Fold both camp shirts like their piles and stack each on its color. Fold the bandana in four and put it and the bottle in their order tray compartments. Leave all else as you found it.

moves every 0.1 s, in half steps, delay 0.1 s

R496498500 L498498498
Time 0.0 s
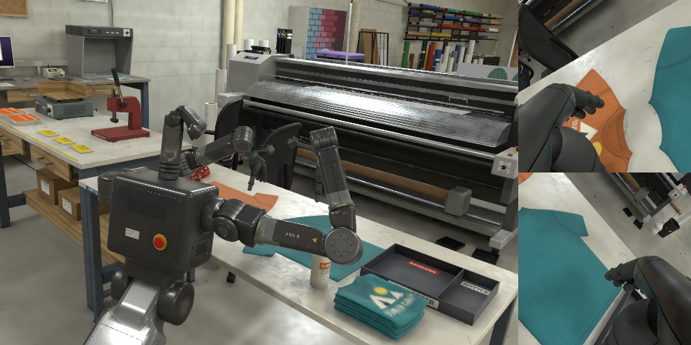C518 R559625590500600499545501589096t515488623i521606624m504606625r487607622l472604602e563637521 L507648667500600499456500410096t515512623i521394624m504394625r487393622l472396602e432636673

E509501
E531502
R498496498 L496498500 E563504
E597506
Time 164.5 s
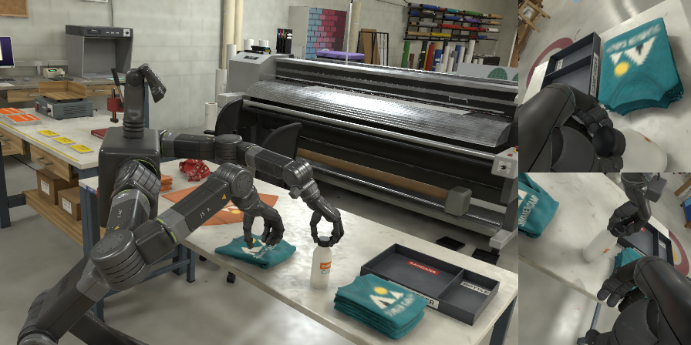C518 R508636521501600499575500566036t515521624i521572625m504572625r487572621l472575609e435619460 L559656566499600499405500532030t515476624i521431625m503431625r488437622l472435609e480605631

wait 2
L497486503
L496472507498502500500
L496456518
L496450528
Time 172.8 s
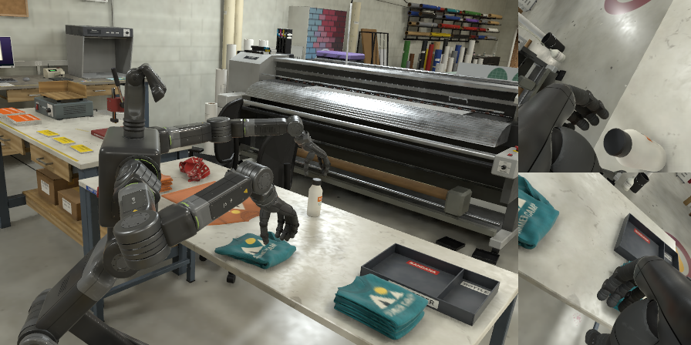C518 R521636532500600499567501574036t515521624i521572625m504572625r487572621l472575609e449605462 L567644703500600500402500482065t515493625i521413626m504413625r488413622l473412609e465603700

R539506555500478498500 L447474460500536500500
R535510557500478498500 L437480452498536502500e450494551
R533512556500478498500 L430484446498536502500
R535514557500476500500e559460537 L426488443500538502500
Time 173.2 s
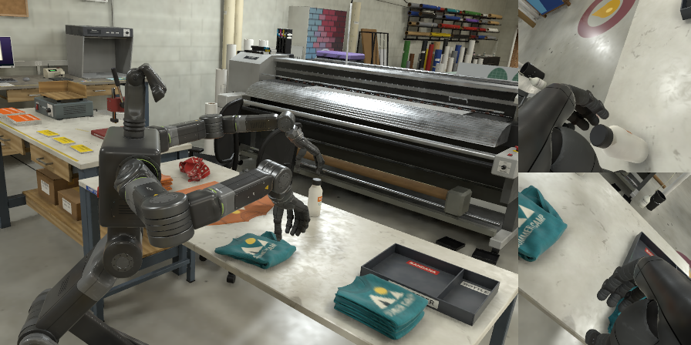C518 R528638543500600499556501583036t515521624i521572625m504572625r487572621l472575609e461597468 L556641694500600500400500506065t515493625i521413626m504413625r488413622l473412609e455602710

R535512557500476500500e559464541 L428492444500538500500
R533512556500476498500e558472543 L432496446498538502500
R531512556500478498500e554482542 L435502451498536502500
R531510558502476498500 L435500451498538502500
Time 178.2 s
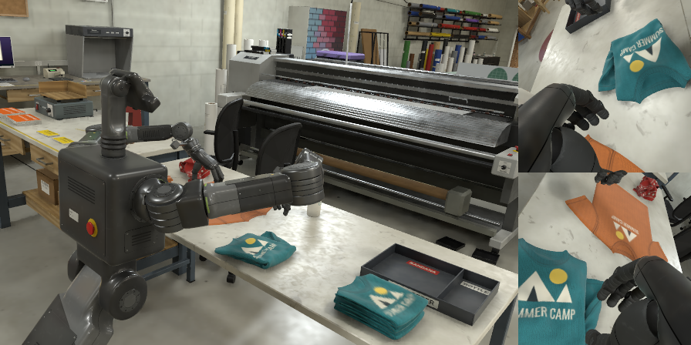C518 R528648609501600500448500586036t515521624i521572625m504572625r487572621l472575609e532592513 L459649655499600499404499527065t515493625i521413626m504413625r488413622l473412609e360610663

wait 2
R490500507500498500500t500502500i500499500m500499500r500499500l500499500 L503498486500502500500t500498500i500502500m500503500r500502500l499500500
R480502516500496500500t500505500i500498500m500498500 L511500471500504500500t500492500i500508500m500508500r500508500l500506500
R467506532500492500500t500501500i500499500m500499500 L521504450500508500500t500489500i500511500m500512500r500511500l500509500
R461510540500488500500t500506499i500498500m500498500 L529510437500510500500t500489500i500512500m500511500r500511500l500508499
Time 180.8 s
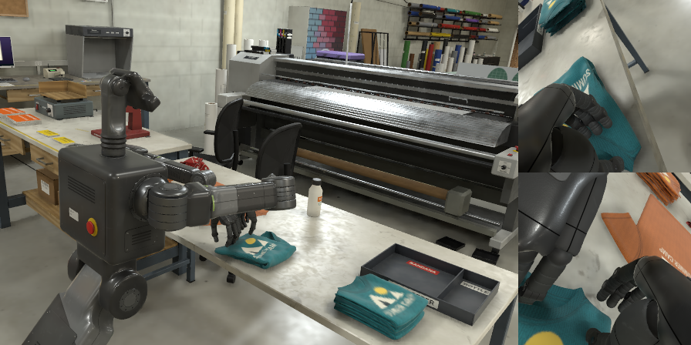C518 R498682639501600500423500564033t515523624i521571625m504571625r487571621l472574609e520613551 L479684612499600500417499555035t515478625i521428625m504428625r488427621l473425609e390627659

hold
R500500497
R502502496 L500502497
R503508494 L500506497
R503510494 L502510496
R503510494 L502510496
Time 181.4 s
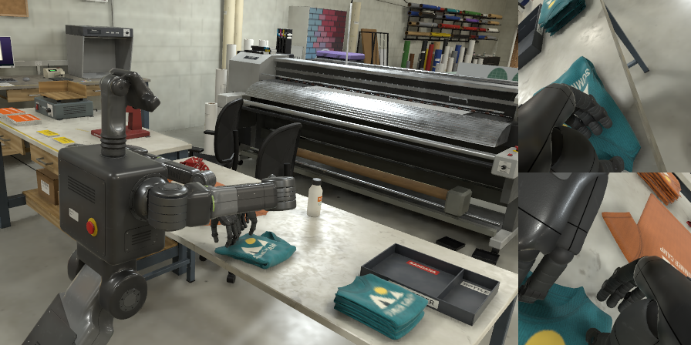C518 R499684638501600500423500564033t515523624i521571625m504571625r487571621l472574609e520614550 L479685612499600499417499555035t515478625i521428625m504428625r488427621l473425609e390628659

R503508494 L502510496
R506508494 L500508497
R506508494 L500508497
R504508496 L499508496
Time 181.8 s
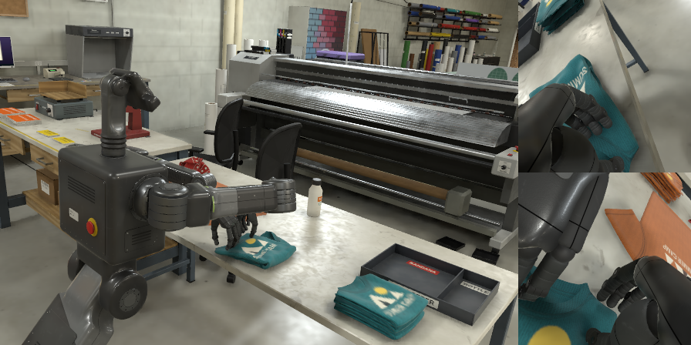C518 R500686637501600500423500564033t515523624i521571625m504571625r487571621l472574609e520615550 L479687611499600500417499555035t515478625i521428625m504428625r488427621l473425609e391629659

R503510494 L499510496
R503510494 L499510496
R503506494 L500506497
L500502497m501499500
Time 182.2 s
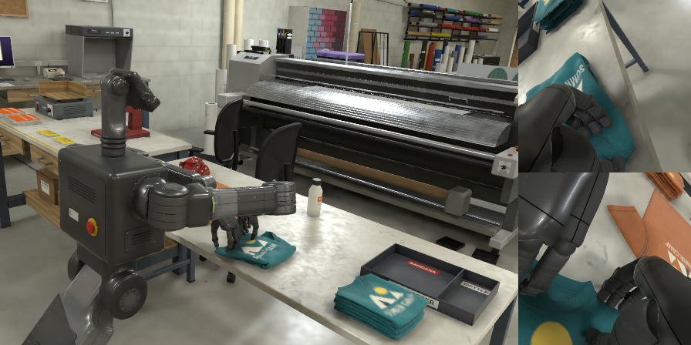C518 R501688637501600500423500564033t515523624i521571625m504571625r487571621l472574609e520616550 L479689611499600499417499555035t515478625i521428625m504428625r488427621l473425609e391630658

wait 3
Lm500499500
R499502499t499500501 L499502499
R499504499
R499506499 L499504499
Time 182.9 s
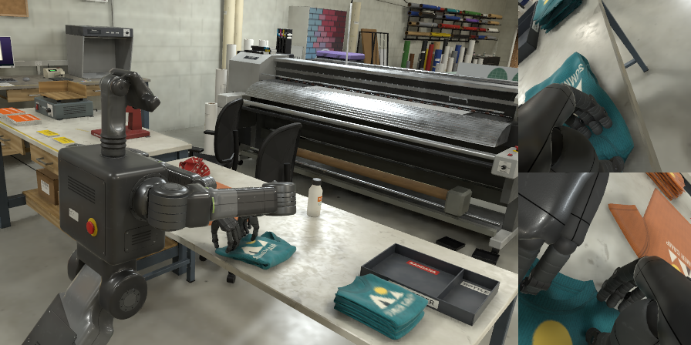C518 R501688637501600500423501564033t515523625i521571625m504571625r487571621l472574609e520617550 L480689611499600499417500555035t515478625i521428625m504428625r488427621l473425609e391630658

Lm499499501
R500504497
R500504497499500501500 L499504499
hold
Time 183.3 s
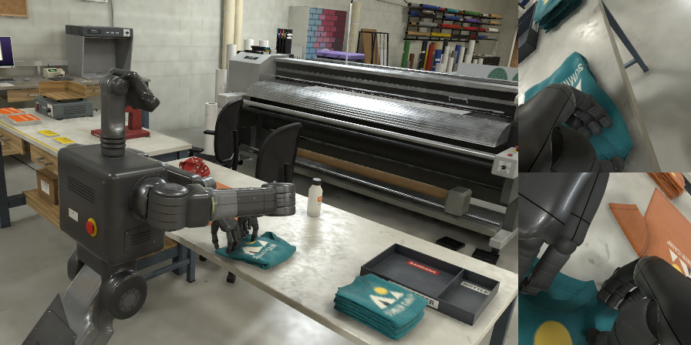C518 R501689637501600500423501564033t515523625i521571625m504571625r487571621l472574609e520617550 L479689611499600499417500555035t515478625i521428625m504428625r488427621l473425609e391630658

Rt500499500 L499504499500500500500
R499506499500500500500
hold
Lm501498501
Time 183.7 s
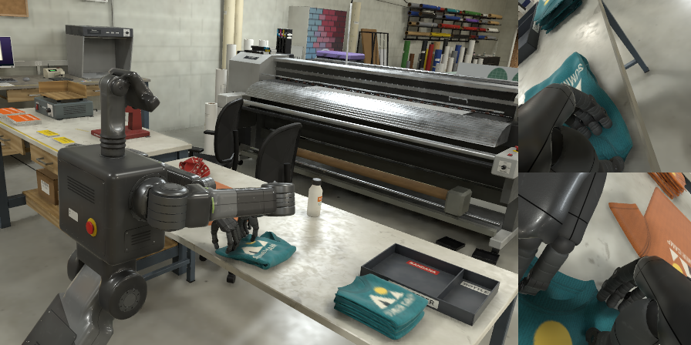C518 R501689637501600500423501564033t515523625i521571625m504571625r487571621l472574609e520617550 L480690611500600499417500555035t515478625i521428625m504429625r488427621l473425609e390631658

R500504497t499499499
Li501499500
R502504496t500505500i500495500m500495500r500495500l500495500 L501504499t500494499i500505500m500504500r500504500l500504500
R503504494t500503501 L503504497t500494500
R504504493i500495500m500495500r500495500l500495500 L504504493m500504500r500504500l500504500
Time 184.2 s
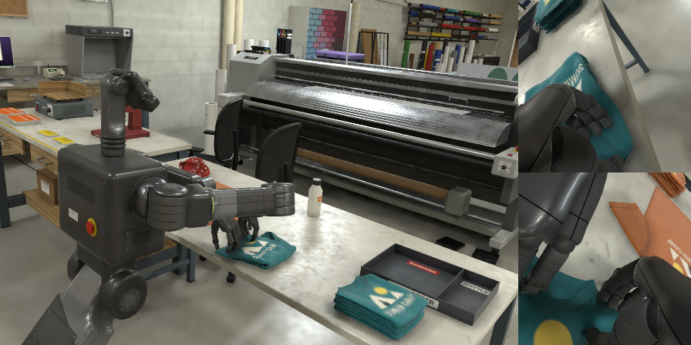C518 R501689636501600500423501564027t516525624i521567625m504567625r487567621l472570609e520617550 L480690611500600499417501555028t515474624i521432625m504432625r488430621l473429609e391631658

R506504492t499504500i500495500m500495500r500495500l500495500 L504504493t500496500i500505500m500504501r500504501l500505500
R506504492t499504500i500495500m500495500r500495500l500495500 L506504494t500496500i500505500m500503501r499504501l500505500
R506506492t499504500i500495500m500495500r500495500l500495500 L504504496t500495500i500504500m500503501r499504500l500505500
R505504490t499503500i500495500m500495500r500495500l500495500 L503504494i500504500m500504501r500505500l500505500
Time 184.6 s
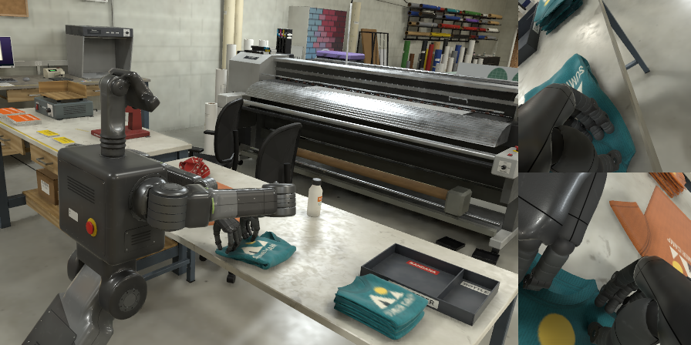C518 R502689636501600500423501564016t516531624i521561625m504562625r487562621l472564609e521617549 L481690610500600499417500555017t515469625i521437625m504438625r487435622l473434609e392631657

R505504490t499503500i500495500m500495500r500495500l500495500 L504504493t500496500i500504500m500504501r500505500l500505500
R504504493t499503501i500495500m500494500r500495500l501495500 Lt499495500i500504501m500504501r500505500l500506500
Rt500502501i500494500m500494500r500495500l501495500 Lt499495500i500504501m500504501r500505500l500506500
Rt500503501i500494500m500494500r500495500l500495500 L499504499t500494499i500505500m500504500r500505500l500506500
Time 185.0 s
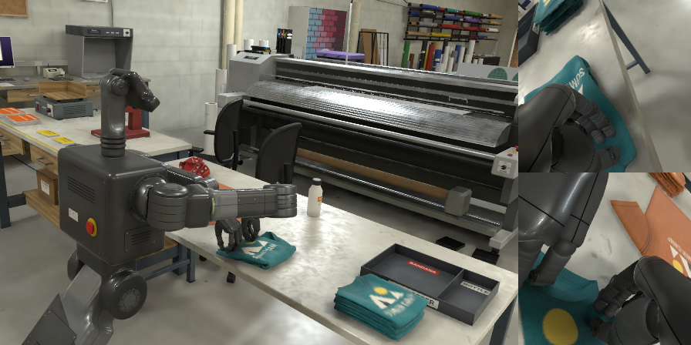C518 R503689635501600500423501564005t515536624i521556626m504555626r487556622l473558609e521617548 L482690609500600499417500555007t515465625i521443626m504443625r487442622l472441609e393631657

R500506497t500504500i500493499m500494499r500495500l500495500 Lt500494499i500507499m500505500r500505500l500506500
Rt500506500i500493498m500493499r500494500l500495500 Lt500494499i500507499m500505500r500505500l500506500
Ri500494498m500494499r500494500l500495500 Li500506499m500504500r500505500l500506500
Rt500507498m500497499 Lt501494500i500505499m500505500r500506500
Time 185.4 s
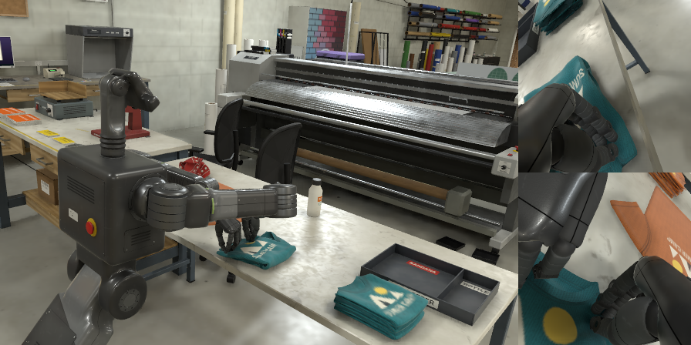C518 R503689635501600500423501564000t515537626i522552626m504551627r487549622l472551609e521617548 L482690609500600499417500555000t514462625i521449626m504448625r487448622l472449610e394631657

Rt500512496i499492498m501495497 Lt501499500i500504499m500505500r500505500
Rt501514495i499491497 Lt501494498m500502499
Lt501488496i500505498m500503498
Lt501485495i499506498
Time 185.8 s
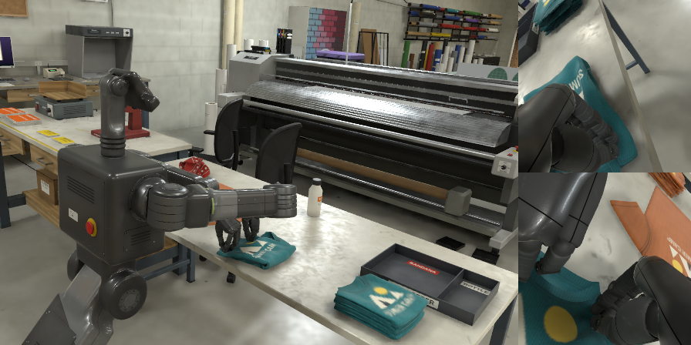C518 R503689635501600500423501564000t516538625i522551626m504551627r487547622l472549609e521617548 L482690609500600499417500555000t515461625i521452625m504450625r487453622l472451610e394631657

hold
Ri498492497
hold
hold
L499504501
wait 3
R500502497t501516494i499490496m500494497 L500500500t502485495i499507497m501504498
R502498496t502524490i498486494m500491496 L501496499t503476490i499512495m501507497
R503492494t503530486i498482492m501490494 L503488497t504471486i499515493m501508496
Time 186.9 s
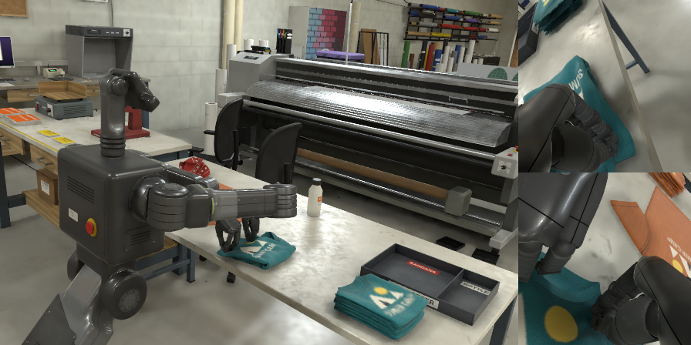C518 R503689634501600500423501564000t515539625i521551626m504551626r487547622l472549609e521617548 L483690609500600499417500555000t514459624i521452625m504450625r487453622l472451610e394631657

R506484494 L504480496t504471486
R506478494t504530486 L504476493m501509496
R504476493 L506474492t505473487
R503480494 L504480493m501509495
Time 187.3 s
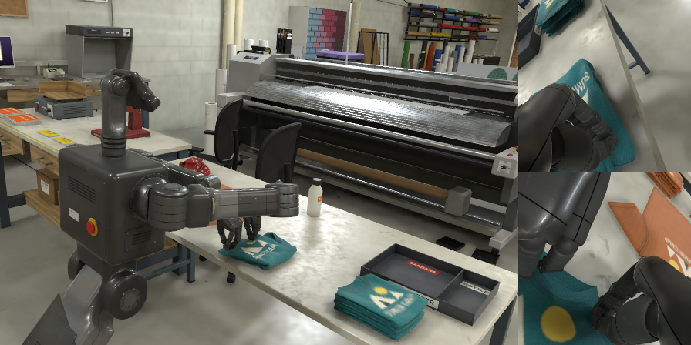C518 R505686634501600500423501564000t515540624i520551626m505551626r487547622l472549609e522616546 L484686608499600499417500555000t513456623i520451625m504450626r487453622l472451610e395629657

R502484496 L503484497
L501492499
R500494497
hold
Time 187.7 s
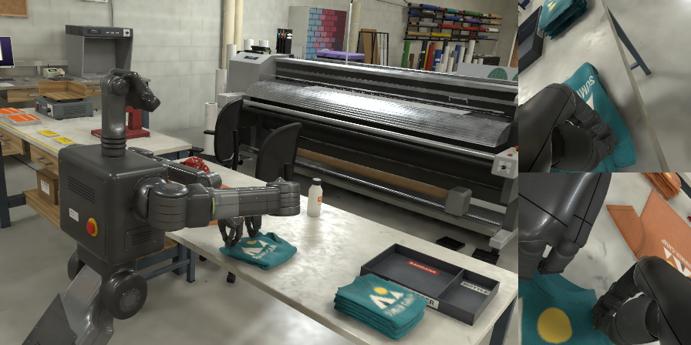C518 R505684633501600500423501564000t515540624i520551626m505551626r487547622l472549609e523615546 L484684608499600499417500555000t513456623i520451625m504450626r487453622l472451610e396629657

hold
hold
R499496499t503525489i500485494m499493496r500503500l500502500 L499496499501502501500t505479490i500513494m500506496r500497500l500497500
R497492500t501506496i501504500m498507499r500511501l498511502 L500492500t503498498i501497500m500493499r499489501l498488501
R499488499t500484500i501520500m499518500r498528502l498523501 L501490499t502520501i500478501m500482500r499477502l499476501
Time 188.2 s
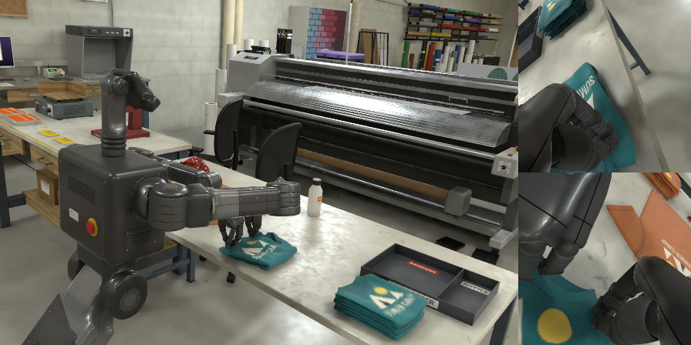C518 R505683633501600500423501564000t515541624i521551626m504553626r487551622l471553610e523614546 L484684608499600500417499556000t513452622i524452625m504448625r487449622l472447610e396628657

R497488497t500475500i500526500m500521500r499528501l500523500 L501490499t502529503i498471501m500478501r500477500l500476500
R497490497503500500500t500475501m501515499r501517499 L501492499t501527502i499482500m500486500r501485499
R497490497t500487500i500511499m500511499r502507498l501509499 L503492500i499489499m500489499r501491498l502491499
Rt500496500l501506499 Lt500506500r500494499l501495499
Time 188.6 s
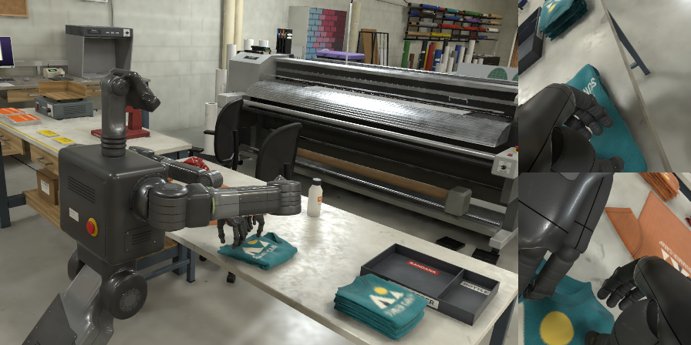C518 R505682633501600501423500564044t515516624i521576626m504574625r487577622l471576610e524614545 L485682608499600500417499556041t515482624i521426625m504427625r487426622l472423610e397627657

Rl501504499 Lr500496500
hold
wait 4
R502500496499500499500 L499500499499500499500
R504502493 L499502499
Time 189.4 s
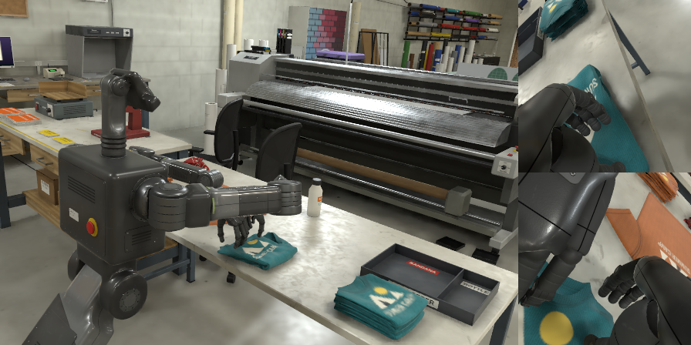C518 R505681633501600501423500564047t515515624i521577626m504578625r488578622l472580609e524613545 L485682608499600500417499556047t515484624i521422625m504422625r487422622l472420609e397627657

R506504492499500499500 L500504497499500499500
R507506493499500499500 L500506497499500499500
R507506493496500498500 L500508497497500497500
R506506494 L497508500
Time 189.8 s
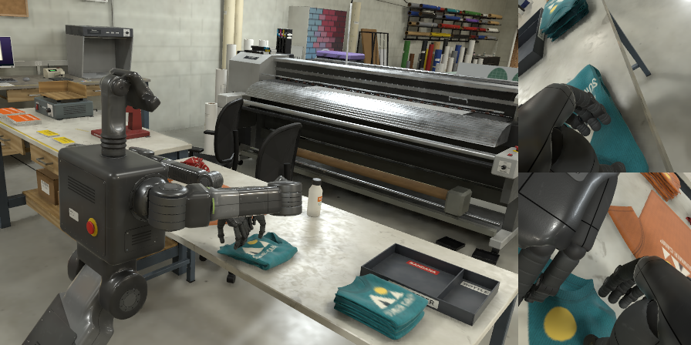C518 R506683632502600500423502564047t515516624i521577626m504578625r488578622l472580609e524614544 L486683608500600499417501556047t515484624i521422625m504422625r487422622l472420609e396629657

R503506494497500497500 L497506500497500497500
R502508496 L499508499
R502510496 L499510499
R501512499 L499512499
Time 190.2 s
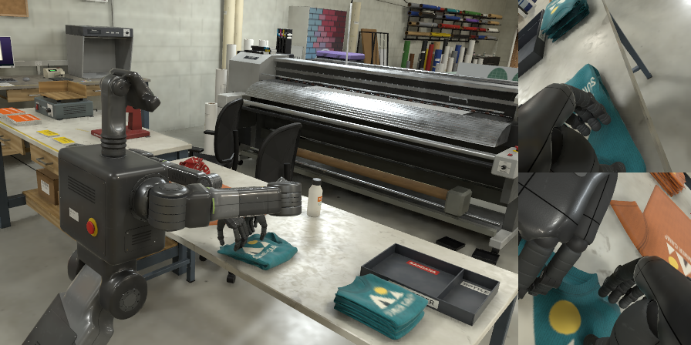C518 R507684631503600498423504564047t515516624i521577626m504578625r488578622l472580609e524615545 L485685608501600497417503556047t515484624i521422625m504422625r487422622l472420609e395630657

R500510500 L497510500499500499500
R500510500 L499510499
R499510499 L499508499
L499506499
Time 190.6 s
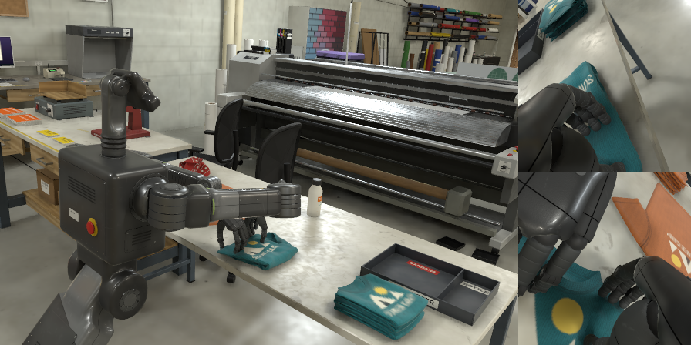C518 R508687631503600498423504564047t515516624i521577626m504578625r488578622l472580609e523616545 L485688608502600496417503556047t515484624i521422625m504422625r487422622l472420609e395632656

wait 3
Rt500501500
hold
R499502499 L499502499
R499504499 L499504499
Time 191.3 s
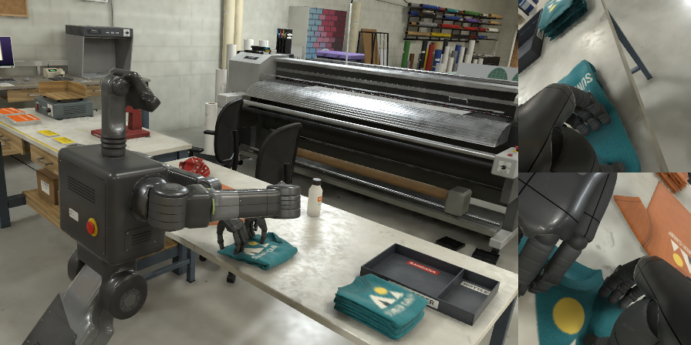C518 R508687631503600498423504564046t515516624i521578626m504578625r488578622l472580609e523616545 L485689608502600496417504556047t515484624i521422625m504422625r487422622l472420609e395632656

R499506499 L499506499
R499506499 L499506499
R499506499 L499508499
L499508499
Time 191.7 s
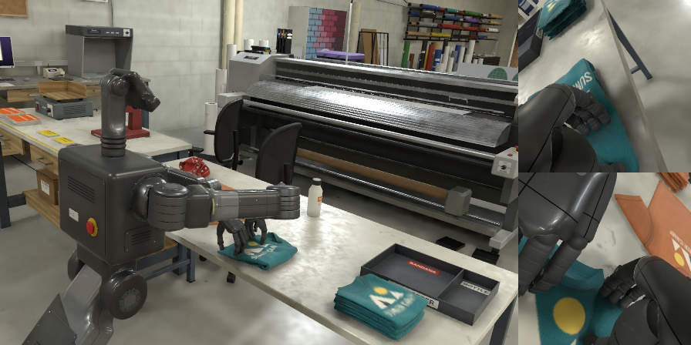C518 R508688631503600498423504564046t515516624i521577626m504578625r488578622l472580609e523617545 L485690608502600496417504556047t515484624i521423625m504423625r487422622l472420609e395633656

R499504499
R499506499 Li500499501m501499501
Rt500500501 L499504499501500501500
hold
hold
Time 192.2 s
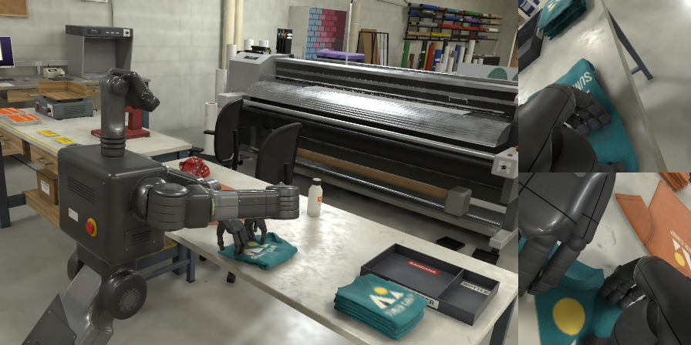C518 R507689631503600498423504564047t515515625i521577626m504578625r488578622l472580609e523617546 L486690608503600496417504556046t515484624i521423626m504423625r487422622l472420609e395633656

Li500499500m500498501
Rt500503500i500498500m500499501r500498500l500497500 L499506499t500498500i500503500m500500501r500502500l500502500
R503506494t500506499i500494499m500495500r500495500l500494500 L500506497t500495500i500506500m500504501r500505500l500505500
R504506493i500494500r500495500l500494500 L502506496t500495500r500505500l500505500
R506504492i500495500m500494500r500495500l500494500 L503506494t500495500i500507500m500505500r500506500l500505500
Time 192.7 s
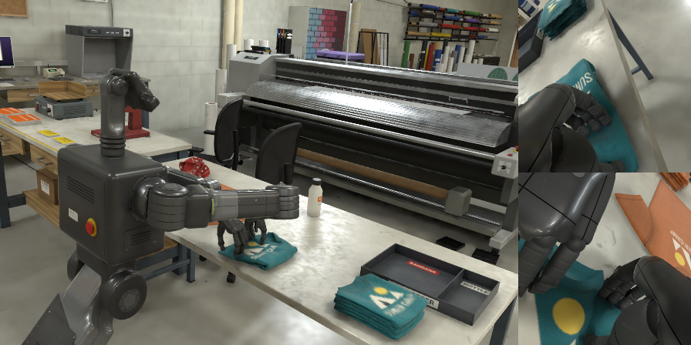C518 R508689631504600498423504564040t515519624i521573625m504574625r488574622l472575609e523617545 L486690607503600496417504556039t515481625i521426626m504426625r487426622l472424609e395633656

R504504493t500504500i500496500m500495500r500495500l500494500 L503506494t500495500i500507500m500505500r500506500l500505500
R504506493t500504500i500495500m500495500r500495500l500495500 L503506494t500495500i500507500m500505501r500506500l500505500
R504506493t500504500i500495500m500495500r500494500l500495500 L502506496t500495500i500507500m500504501r500506500l500505500
R505504490t499504500i500495500m500495500r500494500l500495500 L503506497t500495499i500508499m500504500r500506500l500505500
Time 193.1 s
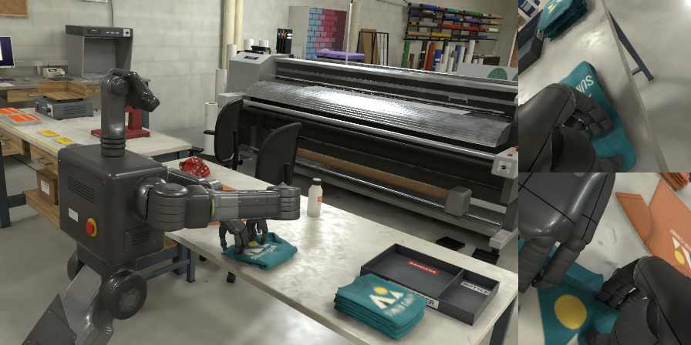C518 R509689630503600498423504564030t516523624i521568626m504568625r488568622l472568609e523617544 L487690606503600496417504556028t515476625i521433626m504433625r487433622l472430609e397634655

R506506492499500501500i500494500m500495500r500494500l501495500 L503506497t500494500i500508499m500505500r500506500l500505500
Rt500503501i500494500m500494500r500494500l501495500 Li500508499m500505500r500506500l500505500
Rt500503501i500494500m500494500r500494500l500495500 L499506499t500495500r500506500l500505500
Rt499504500i500493499m500494499r500494500l500495500 Lt500493499i500507499m500504500r500506499l500505500
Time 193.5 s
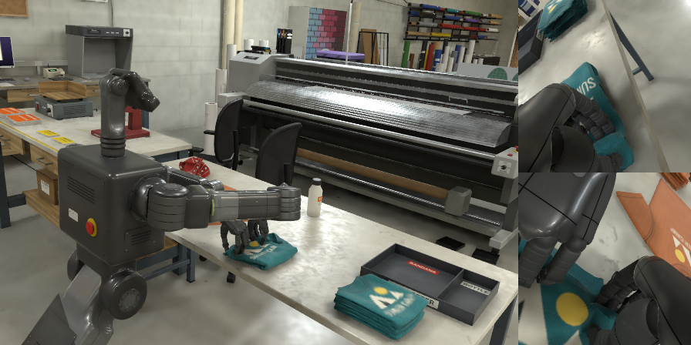C518 R510688629503600497423504564020t516527625i521562626m504562626r488560622l473562609e524617544 L488690606503600496417504556020t515474625i521439626m504438625r487440622l472437609e398634655

R499506496t499506500i500493500m500494500r500494500l500495500 Lt500491499i500502499m500504500r500506499l501505500
Rt499507500i500493500m500494500r500494500l500495500 Lt500496499m500504500r500506500l501505500
Rt499501499i500492499m500494499r500494499l500495500 Lm500505500r500505500l500505500
Ri500490498m500493499r500494499l500495500 Li500501500r500506499l500505500
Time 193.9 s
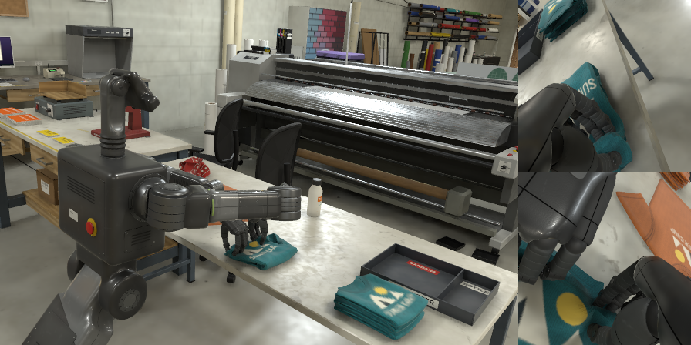C518 R510688629503600497423504564013t515528625i521557627m504556626r487553622l472555609e524617544 L488690606503600496417504556017t514472625i521440625m504441625r487446623l473443609e398633655

Ri500491498m500493499r500494500l500495500 Li499500500m500502500r501507499l500505500
Rt500502500i500492498m500494499l500495500 Lt501492498i499502499r501499499l500499500
Rt500503500i499497499m501498499 Lt501487497i500504499m500502499l500498500
Rt500509499i499495498m501497498 Lt502486497i500505499
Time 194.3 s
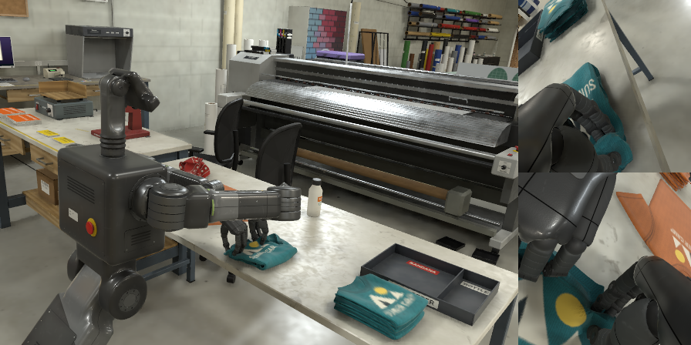C518 R510688629503600497423504564011t516526625i522552626m504551626r487548622l472549609e524617544 L488690606503600496417504556014t515470624i521441625m504442625r488446622l472445609e398633655

Rt500514497i499492497m501496498
Rt500514497 Lt501489497r500501500
R500506497 Li500506498m500503499l500501500
Rt500513497m500495498
Ri498492497
hold
R500504497t501521494i498487495m500493497 Lt501482494i499509497m501505498
R500500497t503530489i498482492m501490495 L496502501t503473490i499514495m501508497
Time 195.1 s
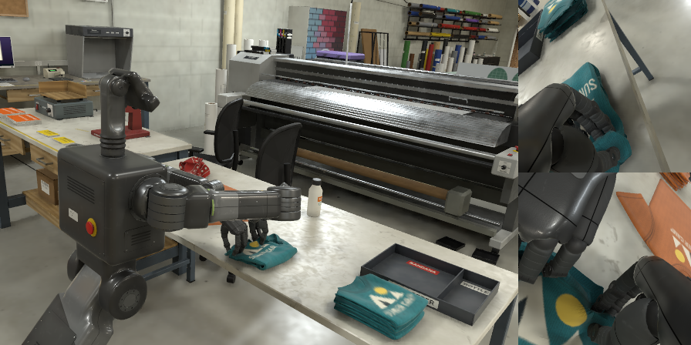C518 R510688629503600497423504564008t515529625i521551626m504551626r487548622l472549609e524617544 L488690606503600497417504556010t515467624i521441625m504442625r488446622l472445609e398633655

R500496497t503531488i498481492 L496498501t503474489i499514494
R499492499t503531488m501489495 L496496501t503475489i499514494m500508497r500502500
R499488499 L496492498i499515494m500508497l500501500
R499484499t502532488m501488495 L496486498
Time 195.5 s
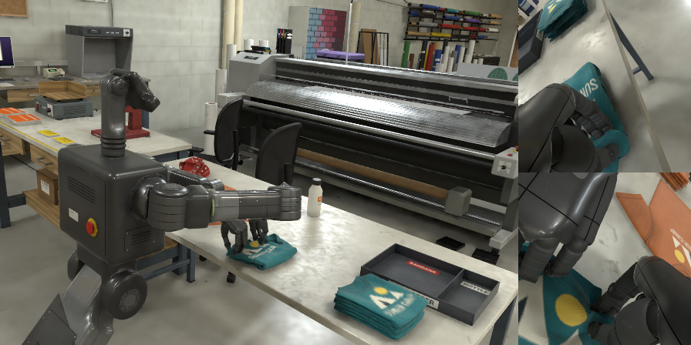C518 R510688629503600497423504564005t516530625i522549625m504551626r487548622l472549609e524617544 L488689606502600497417504556005t516463623i521442625m504443625r487446622l472445609e398633655

R500486500 L497486500m500509497r500502499
Rt503533487m501488494 Lt503476489
Li499515494r500502499l501501500
Rt502533487 Li499516494r500502500
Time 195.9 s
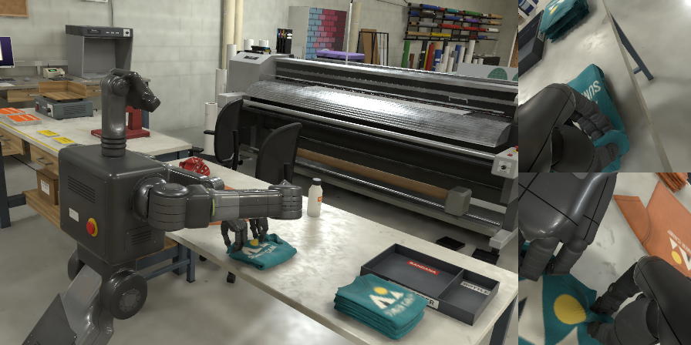C518 R510686629503600497423504564005t517530625i522549625m507551627r487548622l472549609e524616543 L488687607502600497417503556004t515462623i520442625m503444625r487447622l472446610e398632655

Lt503475489
Ll500501500
Lm501509496r501503499
hold
Li500516494
hold
Lt503474489l500501500
hold
Lm501509496
Li498516493r500503499
Lt503473488m501510496
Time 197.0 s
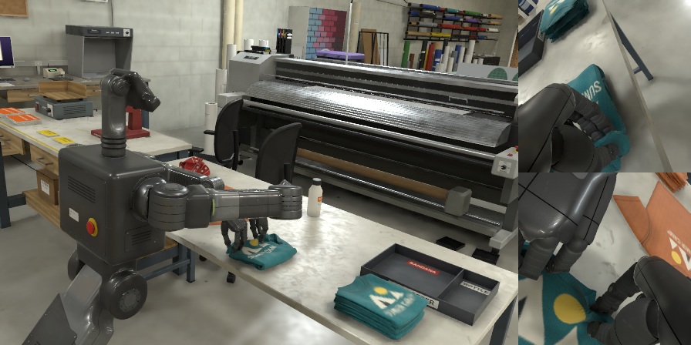C518 R510686629503600497423504564005t517530625i522549625m507551627r487548622l472549609e524616543 L488687606502600497417503556004t516463624i521443625m503444626r487448622l472448610e398632655

hold
hold
Ll500501499
hold
Ll500501500
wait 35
R502488496 L500490494
R504476493501502499500 L503478492
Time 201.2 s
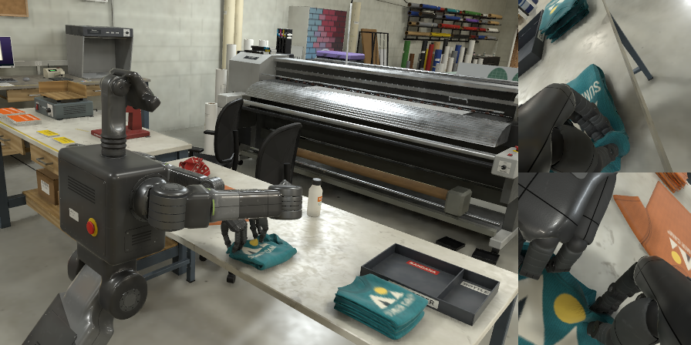C518 R510686629503600497423504564005t517530625i522549625m507551627r487548622l472549609e524616543 L488687606502600497417503556004t515463624i520443625m503444626r487448622l472449609e398632655

R510460490503502500500 L509462489501502501500
R515452486503504500500 L515450486
R522444482 L525444482504504502500
R527444480501502501500 L530444480
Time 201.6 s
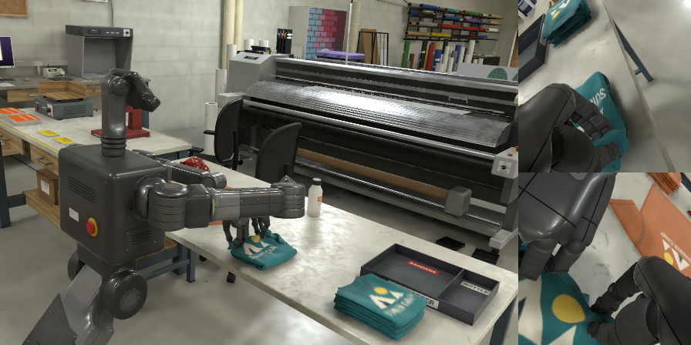C518 R512679628503600499425503566005t517530625i522549625m507551627r487548622l472549609e527612539 L490680605501600497418502557004t515463624i520443625m503444626r487449622l472449609e402628655

R532444478501502501500e512472475 L533444477501504501500
R533446477501504501500e511472473 L535444475501504501500e546468484
R536448474501504501500e509476472 L536446474501504501500
R538448473e508480471 L539446471503504500500
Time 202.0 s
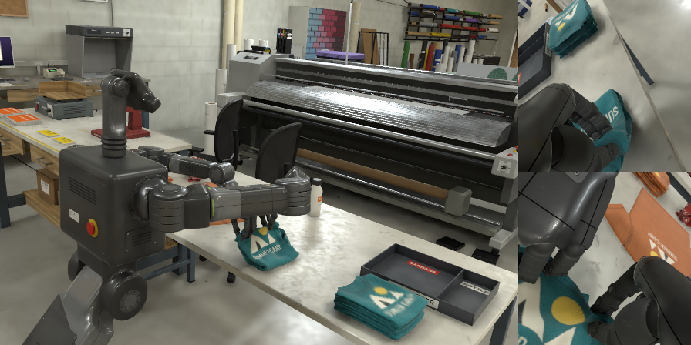C518 R519669623502600499426502567005t516530625i522549625m507551627r487548622l472549609e529607533 L497670600500600499419500559004t515463624i520443625m503444626r487449622l472449609e411622652

R538454470501502501500e508484473 L540454470501504501500
R538458470e508486473 L542456469501504501500
R540456470500504500500e506484475 L545454469500504500500
R542462469e505486479 L543460467500504500500
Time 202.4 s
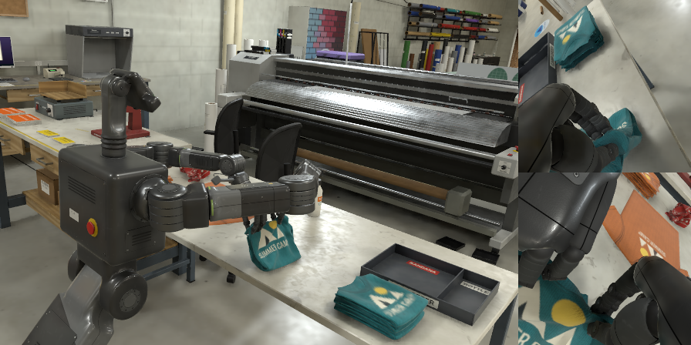C518 R527660618501600501427500568005t516530625i522549625m507551627r487548622l472549609e531604528 L505661595499600500421499561004t515463624i520443625m503444626r487449622l472449609e420617647

R542458469500504500500 L546458467
R542462469 L545464466501504499500
R542466469500504500500 L543466467
R540470470 L540470467499504499500e539472460
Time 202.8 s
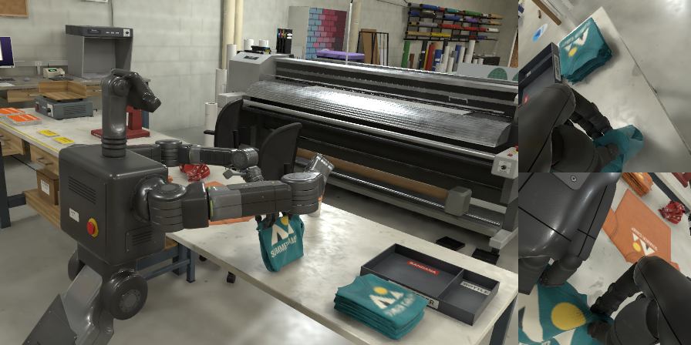C518 R535653612501600501428500570005t516530625i522549625m507551627r487548622l472549609e532601523 L515654588499600500423499564004t516463624i519443625m503445626r487449622l472449609e429613639

R532478475 L533478474e533470466
R522484482 L525484482e523474472
R510490490 L510490490
L502494496
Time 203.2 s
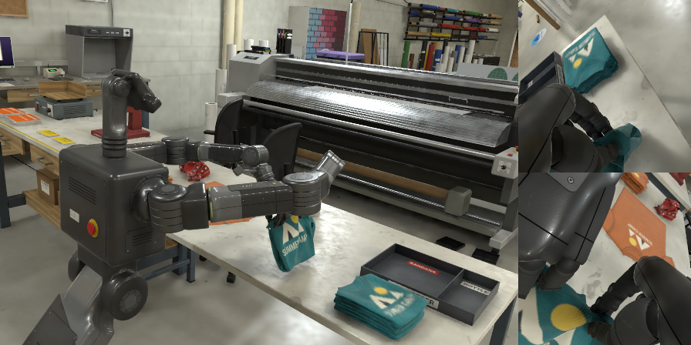C518 R542650607501600501429500570005t516530625i522549625m507551627r487548622l472549609e532600521 L521651584499600499424499565004t516463624i519443625m504445626r487449622l472449609e434608633

hold
hold
hold
R497496500500502500500
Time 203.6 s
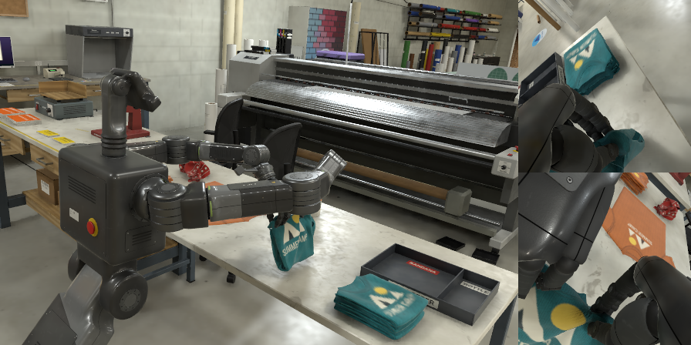C518 R542649607501600500429500570005t516530625i522549625m507551627r487548622l472549609e532600521 L521651584499600499424500565004t516463624i519443625m504445626r487449622l472449609e434609633

hold
L496496501
hold
hold
